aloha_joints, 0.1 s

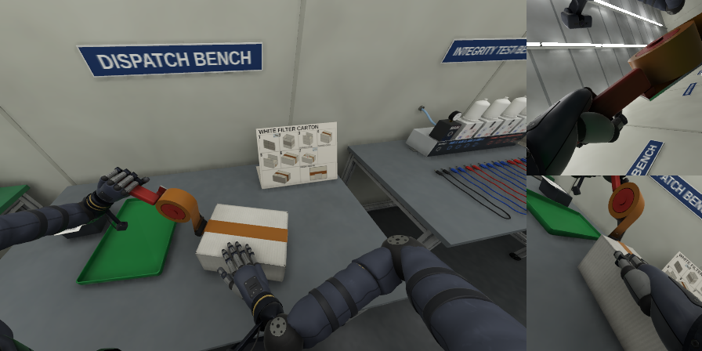R joints 59 13 -118 127 -16 -83 93, 309 98 831, 31 25 -92, 72 57 40, 29, tips 55 104 74, 27 143 97, 4 153 101, -18 145 98, -40 123 85. L joints 79 75 -121 70 47 100 -21, 506 426 1060, 84 -49 25, 54 63 -56, 0, tips 36 -61 103, 20 -35 73, 6 -34 71, -9 -30 67, -20 -29 65. Torso joints 692. Base. Head 7 41. Camera 133 10 1411, 75 9 -66, 12 -99 0
[1.374, 1.311, -2.114, 1.224, 0.828, 1.750, -0.366, 0.00, 0.036, -0.061, 0.103, 0.020, -0.035, 0.073, 0.006, -0.034, 0.071, -0.009, -0.030, 0.067, -0.020, -0.029, 0.065, 1.028, 0.231, -2.064, 2.214, -0.282, -1.451, 1.621, 0.31, 0.055, 0.104, 0.074, 0.027, 0.143, 0.097, 0.004, 0.153, 0.101, -0.018, 0.145, 0.098, -0.040, 0.123, 0.085, 0.692, 0.000, 0.000, 0.000, 0.120, 0.719]

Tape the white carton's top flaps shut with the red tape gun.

[1.356, 1.307, -2.111, 1.260, 0.845, 1.731, -0.397, 0.00, 0.034, -0.063, 0.103, 0.020, -0.044, 0.053, 0.005, -0.043, 0.057, -0.012, -0.042, 0.049, -0.024, -0.041, 0.046, 1.031, 0.230, -2.054, 2.201, -0.213, -1.433, 1.611, 0.15, 0.055, 0.104, 0.074, 0.027, 0.138, 0.103, 0.005, 0.141, 0.113, -0.017, 0.138, 0.105, -0.040, 0.123, 0.085, 0.691, 0.000, 0.000, 0.000, 0.120, 0.719]
